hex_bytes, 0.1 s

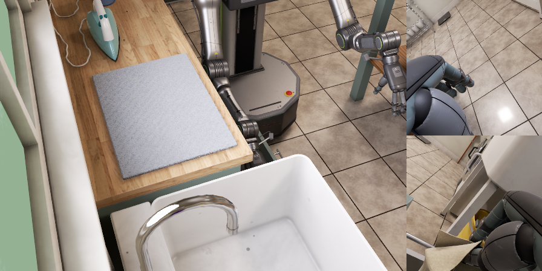R 193 1425 1017, 7 94 -33, 24 -34 -91, 0, tips 20 48 149, 22 66 151, 7 54 75, -12 51 67, -26 50 60. L 706 1243 1315, 0 100 0, -34 0 94, 114, tips 18 13 147, 25 -124 148, 5 -124 149, -15 -125 145, -33 -123 122. Camera 1879, -2 73 68, 100 3 0

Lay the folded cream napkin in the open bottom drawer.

7F578D82F7EC803802FFF800800800800800800800800800800800800800800800800800800800800800000800800800800800800800800800800800800800800800
